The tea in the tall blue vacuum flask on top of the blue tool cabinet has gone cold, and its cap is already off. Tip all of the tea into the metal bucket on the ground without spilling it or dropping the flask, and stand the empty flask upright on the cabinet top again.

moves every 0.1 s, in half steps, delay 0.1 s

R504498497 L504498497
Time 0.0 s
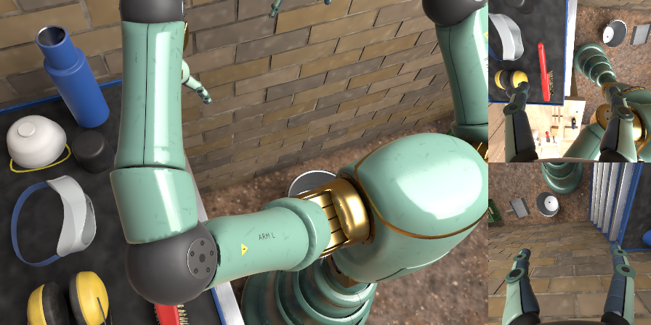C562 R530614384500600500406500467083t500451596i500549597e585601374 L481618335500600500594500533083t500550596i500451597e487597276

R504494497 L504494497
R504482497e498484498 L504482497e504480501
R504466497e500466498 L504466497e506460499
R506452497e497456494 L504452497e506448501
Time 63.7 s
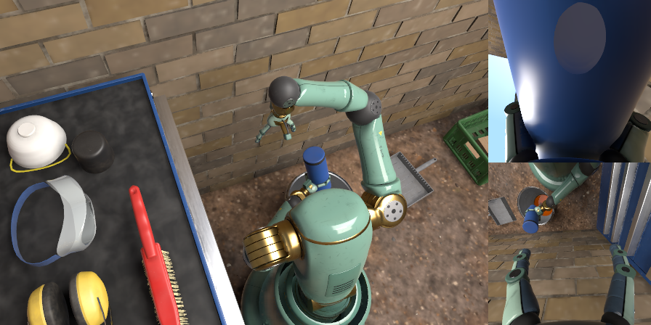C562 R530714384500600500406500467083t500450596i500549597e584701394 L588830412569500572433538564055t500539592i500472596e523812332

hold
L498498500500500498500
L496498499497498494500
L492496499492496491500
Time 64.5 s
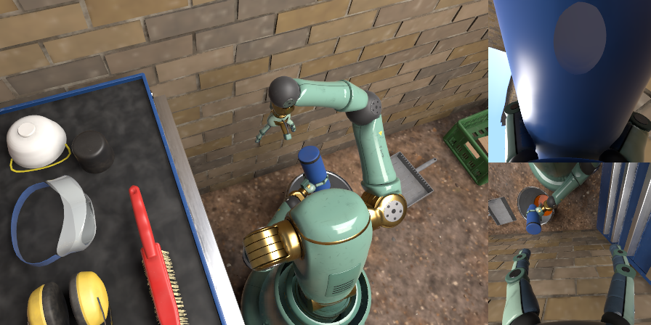C562 R530714384500600500406500467083t500450596i500549597e584701394 L585830413567500574436550558055t500539592i500473596e522812331

L482496503480494479500
L480496503480494477500
L481496505480494475500
L481496505480494475500
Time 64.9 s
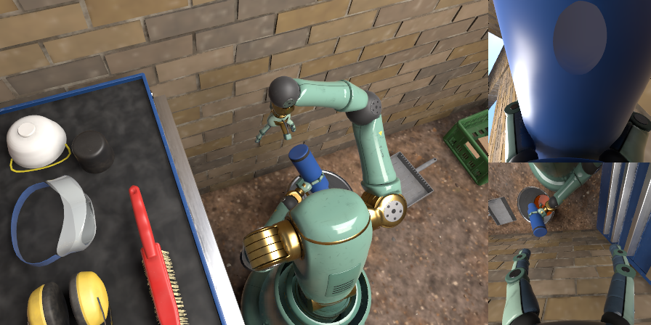C562 R530714384500600500406500467083t500450596i500549597e584701394 L581830414564500577443568547055t500539592i500473596e520812330

L478496504480492475500
L478496504479492473500
L480496503479494473500
L483496505481494473500
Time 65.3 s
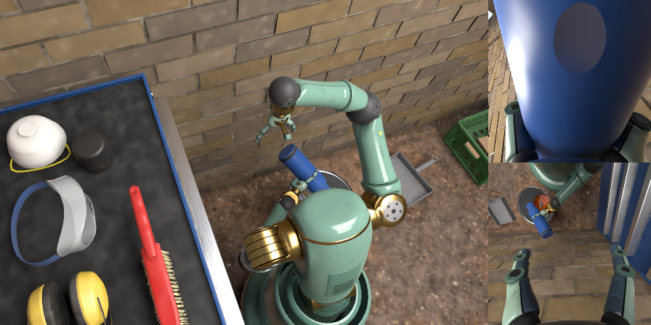C562 R530714384500600500406500467083t500450596i500549597e584701394 L576829415560500580457584532055t500539592i500473596e519812329

L485496505481494473500
L485496505481494473500
L485496505481494473500
L484496503481496473500
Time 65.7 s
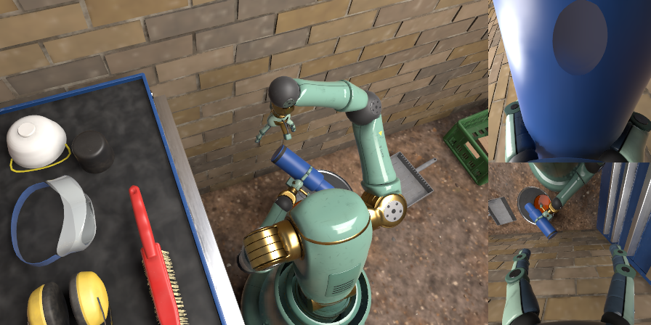C562 R530714384500600500406500467083t500450596i500549597e584701394 L573829416556500583475595517055t500539592i500473596e518812328

L484494503481496473500
L484494503483496472500
L486496502483496472500
L486496502483494470500
